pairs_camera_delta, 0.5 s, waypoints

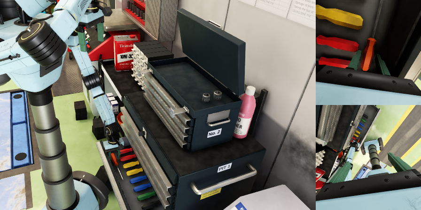R -247 -235 1020, -6 83 56, -35 50 -79, 110. L -263 320 1628, -4 89 46, -90 16 -39, 42. Camera 1825, 6 -83 -56

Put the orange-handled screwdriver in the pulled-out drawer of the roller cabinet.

R: position x=+0 y=+0 z=+0 | L: position x=+0 y=-7 z=-3 rotation rx=+0.0 ry=-0.1 rz=+0.0 grip=-5
